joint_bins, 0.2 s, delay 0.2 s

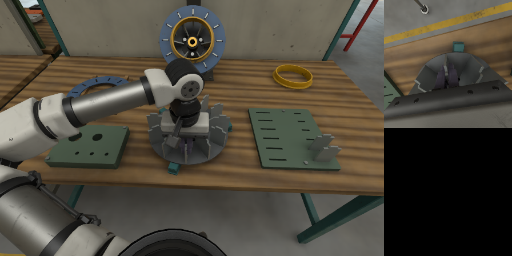R joints -53 99 75 134 73 94 115, 559 -88 70, 0 0 -100, 30 96 0, 5. Torso joints 550. Base. Camera 247 -20 501, 66 -18 -73, -26 -97 0

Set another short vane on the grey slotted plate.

128 128 128 128 128 128 128 43 128 128 128 128
